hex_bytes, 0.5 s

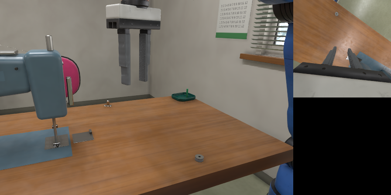R -27 115 520, 0 100 -1, -71 0 -71, 48. Camera 299, 1 30 95, 100 -2 0

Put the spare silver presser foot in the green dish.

2C85E3A477F5815509A04
